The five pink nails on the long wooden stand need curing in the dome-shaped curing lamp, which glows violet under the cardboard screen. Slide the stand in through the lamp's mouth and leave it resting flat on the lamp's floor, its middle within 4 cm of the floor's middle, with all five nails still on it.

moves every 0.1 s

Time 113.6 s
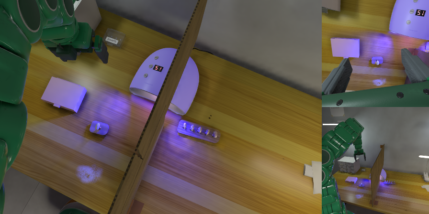C574 R449661330507600505599494492094e449566264

hold
R505494499502496497500
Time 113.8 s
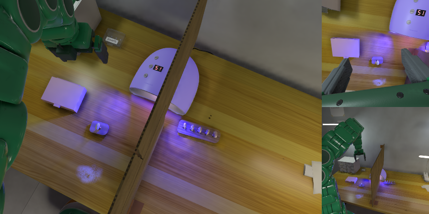C574 R449661330507600506600493493094e449566264

R513486498504491493500
R521478497505485488500
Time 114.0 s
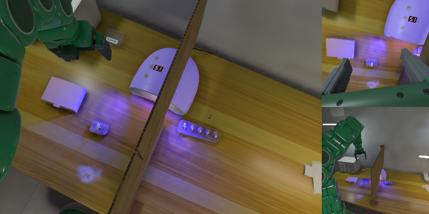C574 R453657329513599510599486501094e449563261

R526473495506480484500
R531465494505475481500
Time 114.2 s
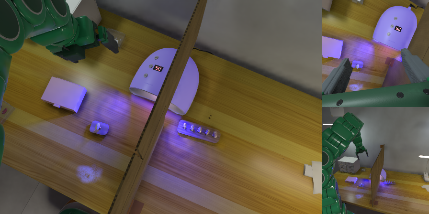C574 R459650328524595518595473517094e448559256

R536457493503472478500
R539453492500471476500
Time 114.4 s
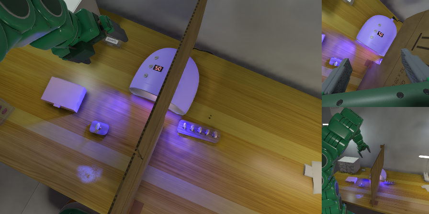C574 R468640327536590526582456537094e448554248

R541454491497470477500e501480466
R543456489494470478500
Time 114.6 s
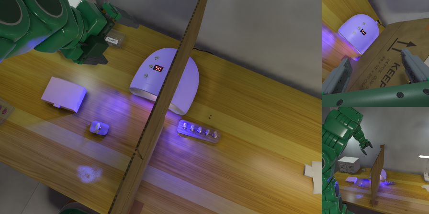C574 R474633325542585532568447551094e448549241

R545459488490471478500
R547463487488471479500
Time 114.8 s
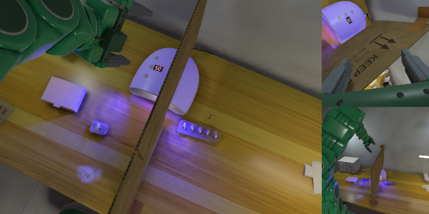C574 R487622322550579537538442572094e451547234

R550468485486472481500
R551475484484472482500
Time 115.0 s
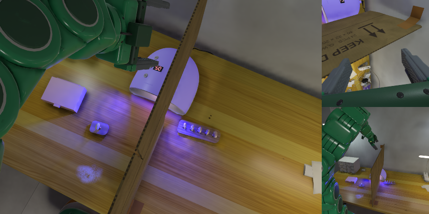C574 R498615318552576540513447584094e457546227

R551484484483472483500e527505477
R551493483483471482497e526508477
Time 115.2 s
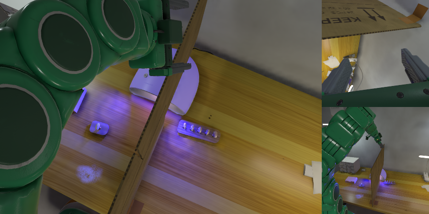C574 R510612315553574542488458590093e463548221

R552502481483470480500
R547511482485470479500
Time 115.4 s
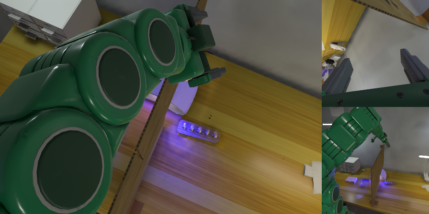C574 R521613310554571545461474588091e469551216

R538520484488474480500e525523475
R530525486490477481500
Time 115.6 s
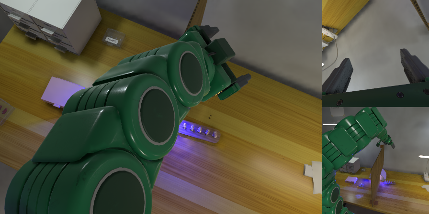C574 R527616308555568548446485583091e475556210

R525529487491479483500e518522480
R521532488492481484500e517521483
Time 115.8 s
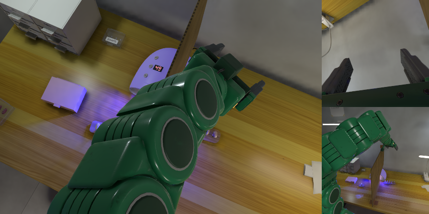C574 R534624304556563554429502571091e479560206

R517533490493482485500e514517487
R515537490493481486500e516517489
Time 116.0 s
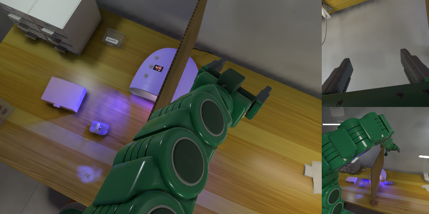C574 R538631302556560558422515560091e482564203

R512545489492479487500e521524487
R510552489491477489500e526528487
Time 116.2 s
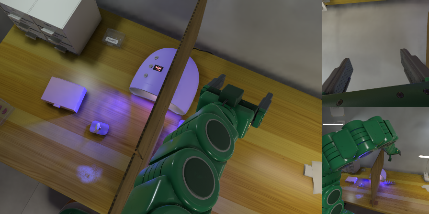C574 R541641300552558563415527545091e486569200

R505557490490474492500
R501560491490473495500
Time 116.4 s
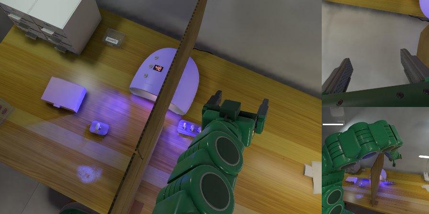C574 R542650298545559567411534531091e492575198

R498561492490473499500
R496559493490474503500
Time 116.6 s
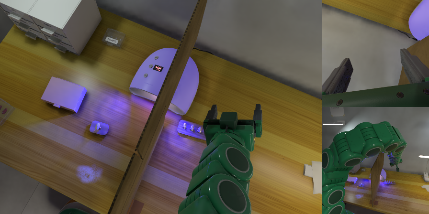C574 R542663296533563570408537510091e498578201

R493556494489475506500
R492555495489476509500e529517534
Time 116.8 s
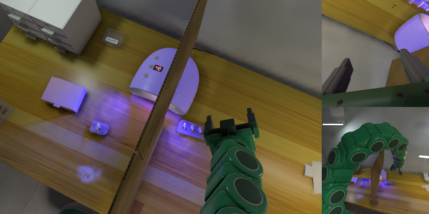C574 R540678295513571569407532484091e503579208

R492552495489477510500e532525530
R492549494488479511500e531529530
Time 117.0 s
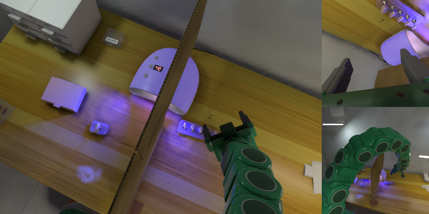C574 R538690293495577563409522466091e510585214

R494547493488481512500e529532531
R496543493490485511500
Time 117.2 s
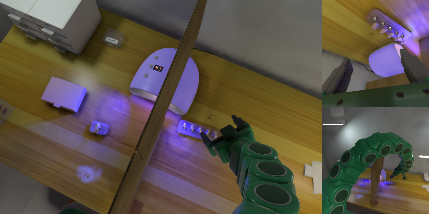C574 R537700291480581554413510452091e517592221

R496537495492488509500
R497530498494492506500
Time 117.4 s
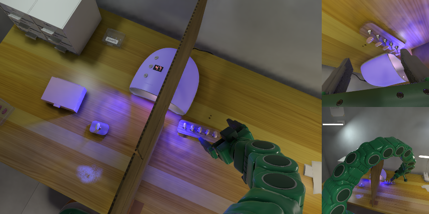C574 R537707290470583548417502444091e522599227

R499520500497496503500
R499511499
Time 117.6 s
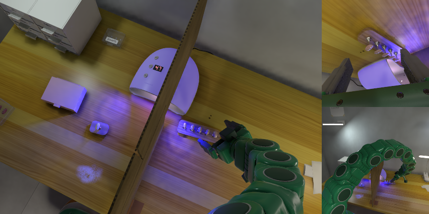C574 R536711290467583545418499442091e524603231

hold
R501499500
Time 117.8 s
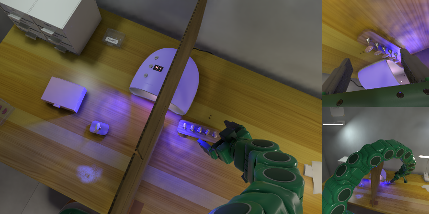C574 R536711290468583546418500443091e524603230

hold
R497503502
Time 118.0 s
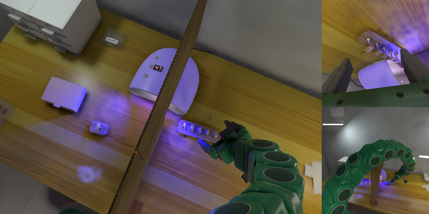C574 R536712290468583546418500443091e524603230

R488514508
R481523511
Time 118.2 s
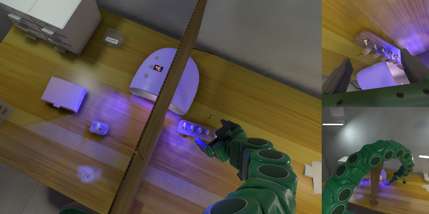C574 R534714292468583546418500443091e524605232

R482523510
R487518506
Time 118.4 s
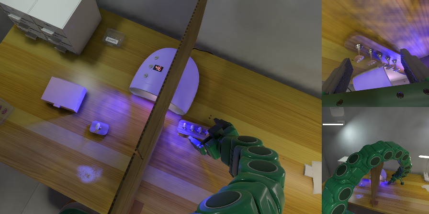C574 R529720294468583546418500443091e523609234

R493512500
R497506493501500500496
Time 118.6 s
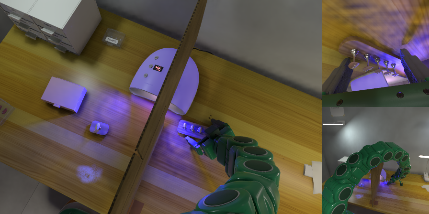C574 R528723294468583546418500443089e523611235

R499502487502500501500
R499500483503500503492
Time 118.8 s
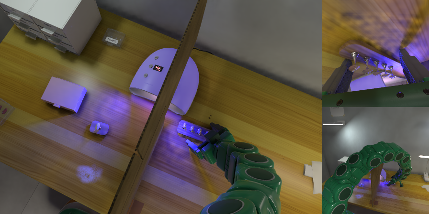C574 R528723291467581548418500443081e523611231

R499499481504500503500
R499499481505500503491
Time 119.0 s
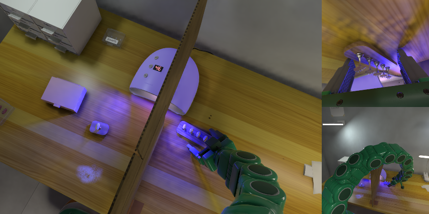C574 R527723286465579551418501443072e525612226

R498500482505500504500
R498500482504500504489
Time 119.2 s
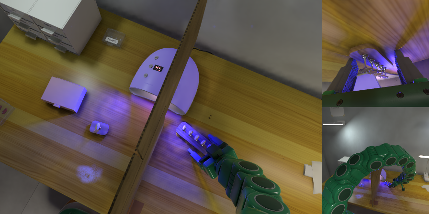C574 R527723283464576553418500443070e526614220

R497499482504500503500
R497499484504500503490
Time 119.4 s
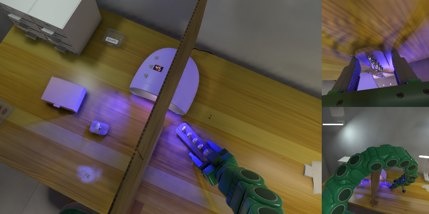C574 R527723279462574556418501443059e527615214

R498500489503499503500
R500500493502499502500
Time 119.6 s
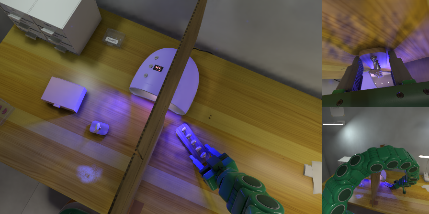C574 R526722277461572557418500443049e528617211

R500500497501500501500
hold
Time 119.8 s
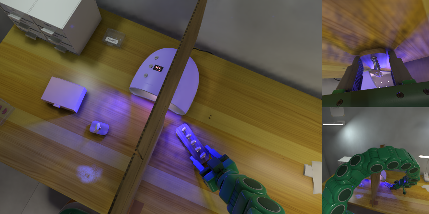C574 R526722276460571558418500443049e528617209

R500500500500500500460
R500500500500500500460
